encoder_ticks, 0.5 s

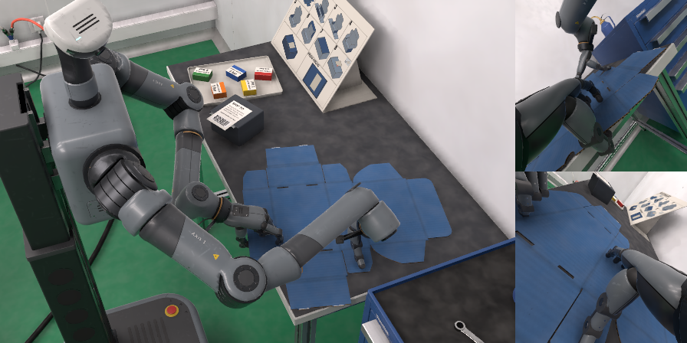R joints 36 51 -32 82 93 -73 -62, 594 -243 -1, 1 1 -100, 15 99 2, 96, tips 17 -37 106, 32 130 106, 6 132 107, -21 131 104. L joints 50 17 -98 108 -16 -83 98, 387 -170 -1, 35 -14 -93, -86 34 -38, 37, tips 17 -10 115, 27 -83 116, 6 -44 75, -13 -40 67. Torso joints 660. Base. Camera 49 -1138 1271, 23 67 -70, 94 -34 -2
2455,2624,1686,2984,3106,1215,1341,96,17,-37,106,32,130,106,6,132,107,-21,131,104,2612,2238,933,3278,1865,1106,3158,37,17,-10,115,27,-83,116,6,-44,75,-13,-40,67,660,0,0,2048

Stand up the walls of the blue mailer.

2452,2617,1681,2967,3106,1217,1334,96,18,-36,107,32,130,106,6,122,112,-21,131,104,2635,2239,969,3309,1921,1090,3125,37,17,-10,115,27,-84,116,6,-44,75,-13,-40,67,659,0,0,2048
